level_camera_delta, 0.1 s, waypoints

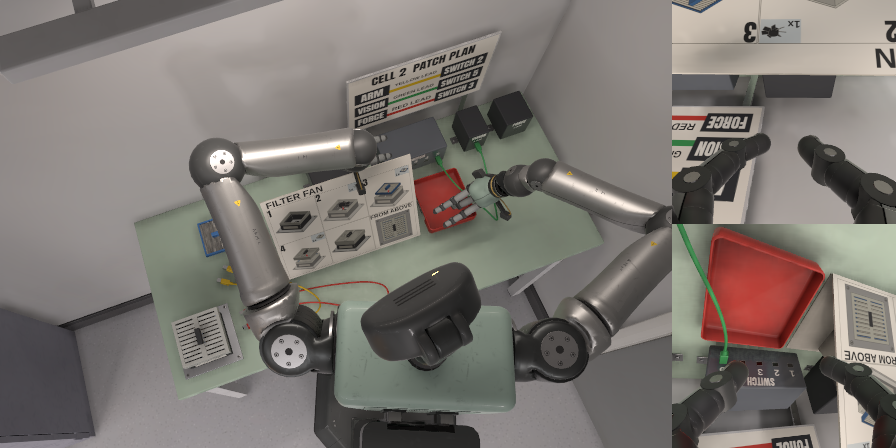R 303 1437 586, -41 89 21, -69 -15 -71, 54, tips 0 -37 145, 23 103 129, 0 35 146, -23 102 129. L -14 1286 634, -9 90 42, -97 2 -23, 20, tips 0 20 145, 23 -103 129, 0 -18 147, -23 -101 131. Base. Camera 1620, -3 94 33, 100 3 0

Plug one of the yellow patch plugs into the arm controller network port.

R534499514500494499501t500500500i500500500m500500500r500500500 L500499499499500499501t500500500i500500500m500500500r500498498 B483525507
